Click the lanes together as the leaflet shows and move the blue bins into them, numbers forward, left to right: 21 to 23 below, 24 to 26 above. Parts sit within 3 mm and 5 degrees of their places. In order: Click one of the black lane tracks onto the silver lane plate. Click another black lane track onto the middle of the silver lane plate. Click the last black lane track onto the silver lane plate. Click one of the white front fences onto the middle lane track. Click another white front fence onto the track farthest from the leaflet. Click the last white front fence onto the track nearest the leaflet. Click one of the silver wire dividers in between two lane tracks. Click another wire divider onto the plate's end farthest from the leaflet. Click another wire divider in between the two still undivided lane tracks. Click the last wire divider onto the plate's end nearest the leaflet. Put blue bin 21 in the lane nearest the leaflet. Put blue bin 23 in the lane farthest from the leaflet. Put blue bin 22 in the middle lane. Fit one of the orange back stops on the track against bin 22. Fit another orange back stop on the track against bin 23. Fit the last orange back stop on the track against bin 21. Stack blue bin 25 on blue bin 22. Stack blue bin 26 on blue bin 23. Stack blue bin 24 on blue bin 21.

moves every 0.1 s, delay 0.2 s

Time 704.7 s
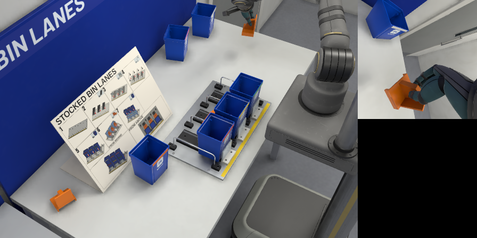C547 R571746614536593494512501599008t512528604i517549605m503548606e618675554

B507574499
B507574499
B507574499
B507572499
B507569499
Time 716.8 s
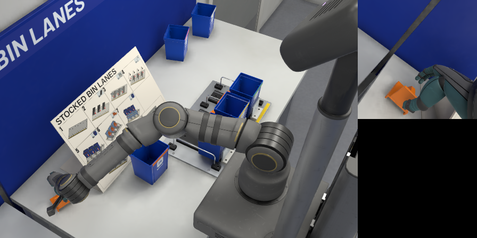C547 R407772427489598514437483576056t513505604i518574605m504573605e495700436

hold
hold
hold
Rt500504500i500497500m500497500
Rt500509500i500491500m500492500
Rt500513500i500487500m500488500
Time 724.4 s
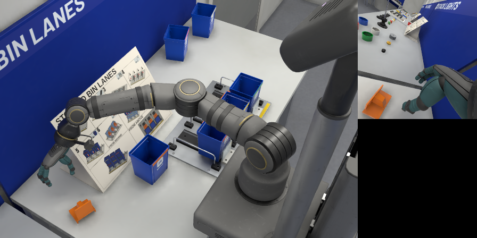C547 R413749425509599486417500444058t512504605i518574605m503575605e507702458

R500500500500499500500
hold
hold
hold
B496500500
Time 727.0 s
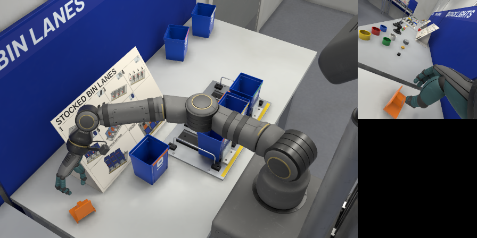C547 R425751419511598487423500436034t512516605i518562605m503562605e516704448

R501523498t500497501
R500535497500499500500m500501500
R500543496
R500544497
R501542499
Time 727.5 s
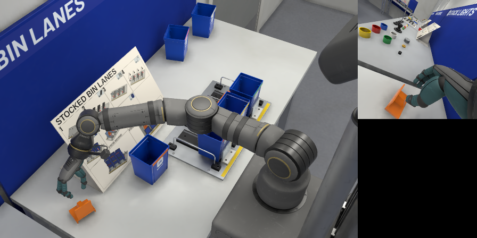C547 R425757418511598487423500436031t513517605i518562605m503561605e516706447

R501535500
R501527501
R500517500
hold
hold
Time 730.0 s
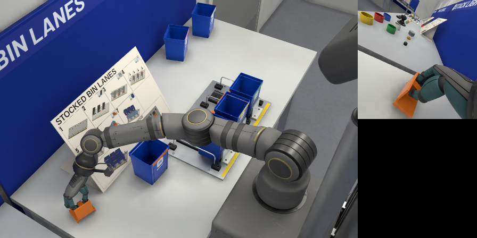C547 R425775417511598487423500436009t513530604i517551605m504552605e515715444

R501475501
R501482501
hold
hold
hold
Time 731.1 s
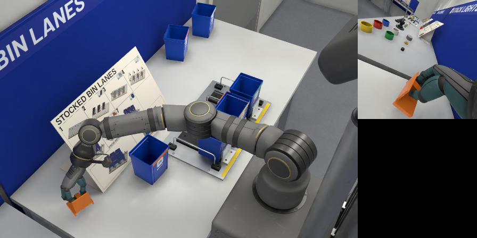C547 R425763417511598487424500436009t513530604i518551605m504551605e516709447

R541450532500495500500
R548458538500495500500
R553465542500494500500
R557474544499494500500
R559480545499494500500e551496530
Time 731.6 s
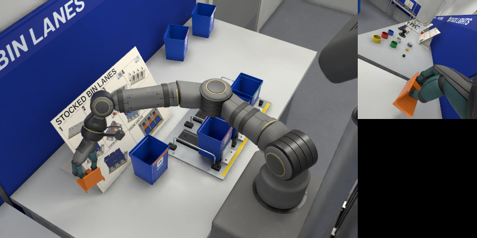C547 R437743427511599488426500432009t513530604i518551605m504551605e527700460

R560486546499494500500e552500526
R560490546500493499500e552504521
R560494546500493499500t503519492e552506517
R560499547500493499500
R560503547500494500500
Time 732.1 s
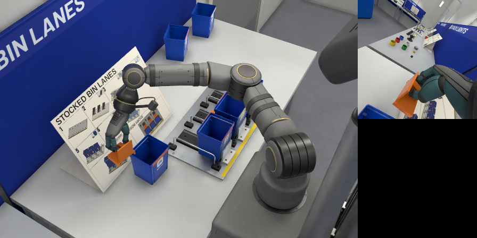C547 R460735444511599488432499427009t513530604i518551605m504551605e548698472

R560506547500494500500
R560510546499494500500e546511504
R559514546499493500500e542514501
R558520545500493500500e538514499
R556527543500494500500e535516497
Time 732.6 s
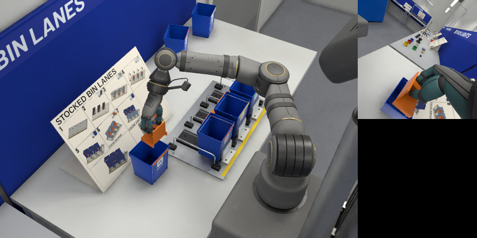C547 R484736462512599490438499421009t513530604i518551605m504551605e569700476

R553535541500494499500e532517495
R548542537500495499500e525520495
R540550532500496499500
R532555525500497500500
R521554517500498500500
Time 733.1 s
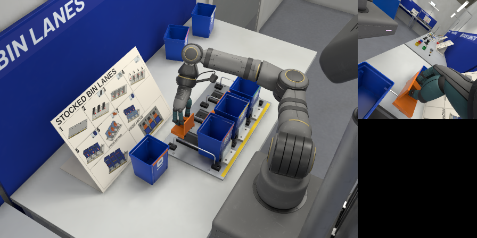C547 R506747479512599490445498417009t514530604i518551605m504551605e583707475

R513547509
R506532504
hold
R500506501
hold
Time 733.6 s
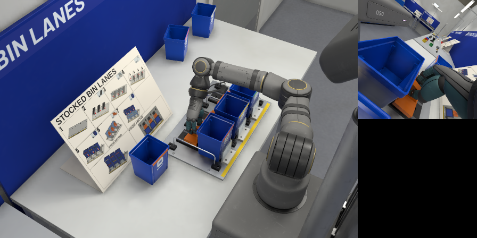C547 R515767486513599490447498415009t514530604i518551605m504551605e586714473

hold
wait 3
R499500499
hold
hold
hold
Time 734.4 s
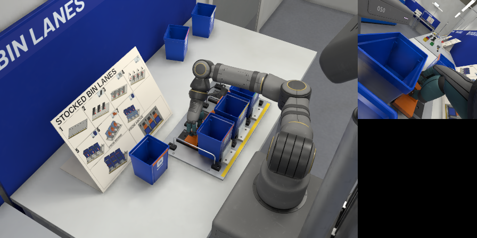C547 R515768486513599490447499415009t514530604i518551605m504551605e586715473

hold
R501500496504498498500e501501500
R502501492507497496500e503497500
R501503491508497495500
R500505493508498495500
R499505497
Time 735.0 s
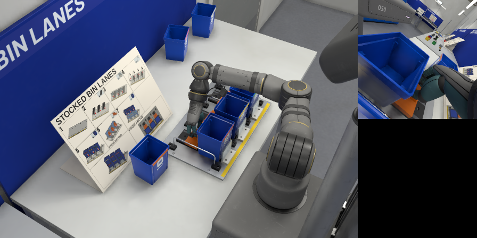C547 R516769485515599495449504414009t514530604i518551605m504551605e587715473

R500503500
R501502502501500499500
R501501503500500500500t503518493m500492497
R502502504496500502500
R503503505492500504500
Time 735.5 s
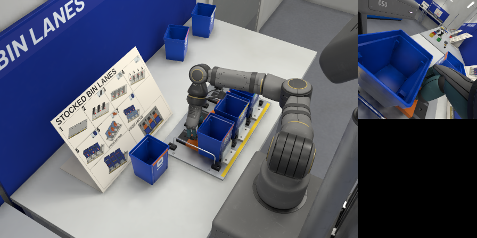C547 R516770484519598501450510414009t514530604i518551605m503551605e587713473

R503505505491500505500
R502506503492500505500
R500506502
R500505501
hold
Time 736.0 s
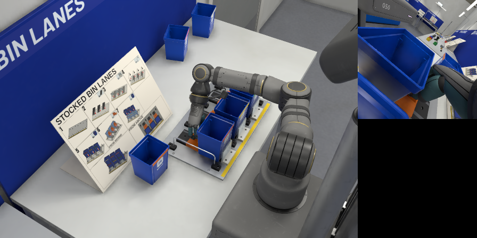C547 R517772485514599492450500413008t514530604i518551605m503551605e587716473

R500501500
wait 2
Rt501510497i499494498m500496498
Rt501500500i500499500m500499500
Rt500499500i500501500m500501500
Rt500499500i500502500m500502500
Rt500498500i500502500m500503500
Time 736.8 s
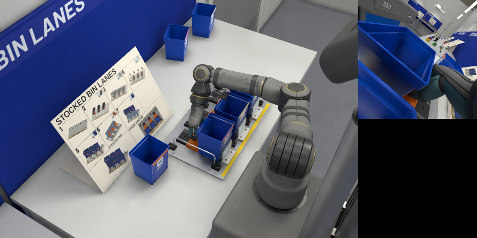C547 R517773485513599491450498413010t514528605i518552605m503551605e586717473

Rt500498500i500503500m500503500
Rt500490500i500509500m500508500
Rt499490500m500508500
Ri500506500
hold
Ri499500500
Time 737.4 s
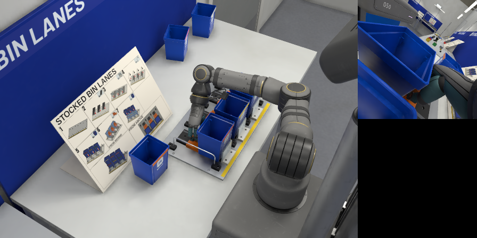C547 R517773485513599491450498413026t514521605i518560605m503559605e586717473

hold
R499491500500501500500
R498475499500502500500e503492501
R492458496501508500500e507485501
R481447491503517500500e509480501
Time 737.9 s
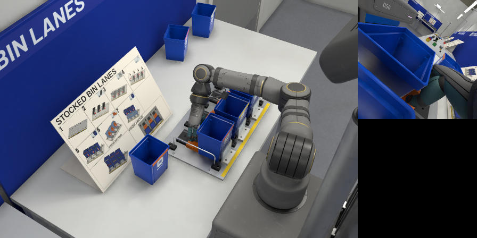C547 R517772485513599491450498414032t513517605i517561605m503562605e586717473

R470444486505527499500e511476500
R463448482506534499500e509475500
R460454480506538498500
R458461480506539498500
R457467480506540498500
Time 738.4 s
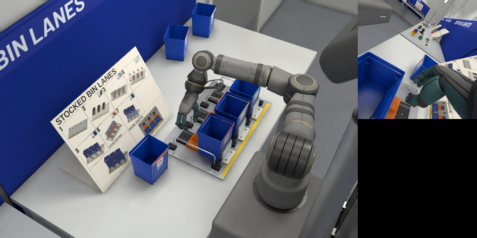C547 R507752481512599493427504432032t513517605i517561605m503562605e590709473

R456473480506540497500e490459500
R456479479506540497500e482456499
R456485479505540496500e472455498
R456491480504540496500e464455496
R456497480504540495500e455456493
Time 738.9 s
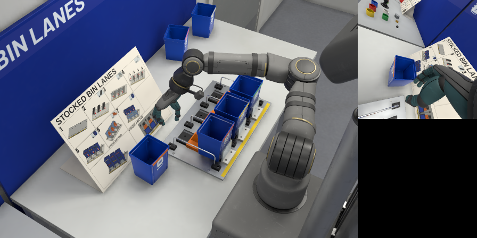C547 R490740473514599495403513481032t513517605i517561605m503562605e587694473

R456503481503540494500e447461490
R457509482503539494500e442468487
R462518485502534495500e445480488
R471528488502526497500e454493491
R482529493502517498500e468501495
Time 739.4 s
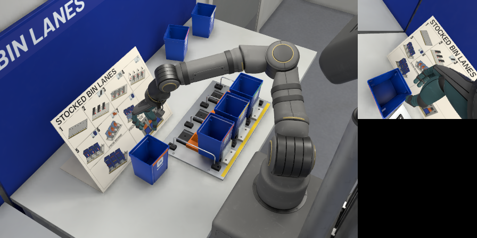C547 R473740465519598490408521534032t513517605i517561605m503562605e569677471

R491521497
R496510499501504500500
hold
hold
hold
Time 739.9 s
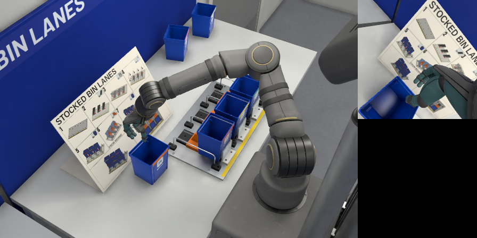C547 R467749463519597488417523552032t513517605i517561605m503562605e556676468

R500509501t500504500i500498500m501497500
R500518501t500504499i500499500m501499500
R500527501t500510498i500495499m500497499
R500529500t500502500i500497500m500497500
R500528500t500506499i500497499m500497499
R501523500t499497501i500501501m500499501e494511503
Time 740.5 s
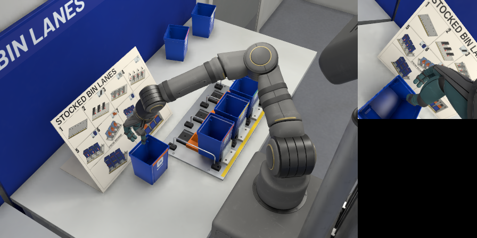C547 R467753463519597488418523552026t513521604i517560605m504560605e555677469

R500515500t500503500i500498500m500499500e497509503
Rt500497501i500500501
hold
hold
hold
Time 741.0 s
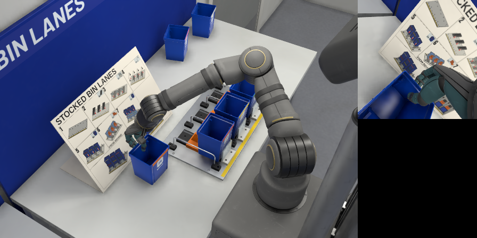C547 R467762463519597488418523552021t513524604i517557605m504557605e553681470

Rt500503500i500497500m500498500
Rt500506500i500494500m500495500
hold
Rt500505500i500494500m500495500
Rt500505500i500494500m500495500
Rt500505500i500494500m500495500
